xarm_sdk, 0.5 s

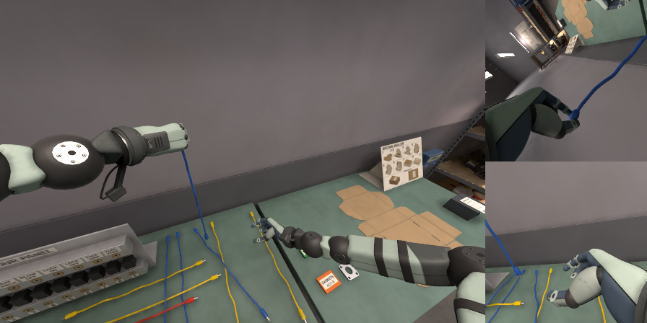R 480 0 1032, -15 83 -53, 98 18 0, 29, tips 12 11 105, 12 68 106, 5 37 62, -9 34 56. L 475 201 1419, 94 25 -22, -26 97 -1, 2, tips 14 -29 104, 13 -49 105, 5 -38 53, -9 -37 47. Base. Camera 142 10 1590, 81 9 -58, 11 -99 0
right.set_servo_cartesian([480.0, 0.5, 1031.5, 179.7, -57.8, 100.4])
right.set_gripper_position(303)
right.move_thumb(12.4, 10.9, 104.5)
right.move_index(12.4, 67.8, 105.6)
right.move_middle(5.1, 36.7, 62.4)
right.move_ring(-8.6, 33.9, 55.9)
left.set_servo_cartesian([474.7, 200.9, 1419.0, -178.1, 77.1, -163.1])
left.set_gripper_position(23)
left.move_thumb(13.8, -28.6, 104.0)
left.move_index(13.1, -49.1, 105.5)
left.move_middle(5.2, -37.6, 52.7)
left.move_ring(-8.9, -36.6, 46.9)
base.move(0.0, 0.0, 0.0)

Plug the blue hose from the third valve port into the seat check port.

right.set_servo_cartesian([480.0, 0.4, 1031.5, 179.7, -57.8, 100.4])
right.set_gripper_position(300)
right.move_thumb(12.5, 10.7, 104.5)
right.move_index(12.0, 67.9, 105.3)
right.move_middle(5.1, 36.7, 62.3)
right.move_ring(-8.6, 33.9, 56.2)
left.set_servo_cartesian([474.9, 201.2, 1419.4, -178.1, 77.1, -163.2])
left.set_gripper_position(0)
left.move_thumb(14.1, -42.4, 99.0)
left.move_index(16.1, -33.8, 99.7)
left.move_middle(5.2, -37.6, 52.6)
left.move_ring(-8.8, -36.6, 46.8)
base.move(-0.2, 0.1, 0.0)
